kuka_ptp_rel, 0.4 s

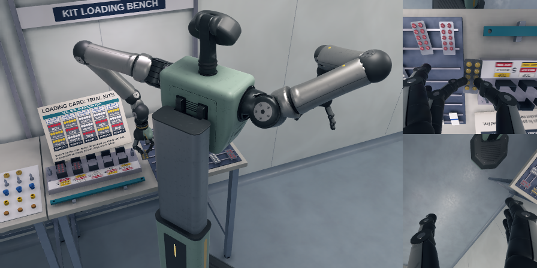R joints -27 128 32 129 -67 25 64, 411 -314 398, 0 0 -100, 0 100 0, 126, tips 0 -75 145, 23 74 147, 0 74 147, -23 74 147. L joints 55 106 -125 138 -26 -35 58, 110 398 103, 0 -1 -100, -78 62 -1, 11, tips 0 17 145, 23 -79 145, 0 -12 146, -23 -83 143. Torso joints 940. Base. Camera -956 -644 1312, 67 44 -60, 56 -83 1

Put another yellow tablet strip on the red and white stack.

R: PTP_REL {A1 -0.65, A2 0.05, A3 -0.10, A4 -0.04, A5 0.38, A6 -0.58, A7 0.10}
L: PTP_REL {A1 -2.39, A2 11.55, A3 -5.05, A4 -8.33, A5 9.28, A6 13.55, A7 -15.96}
L: GRIP(0.2)
SET_torso({t1 4.0})
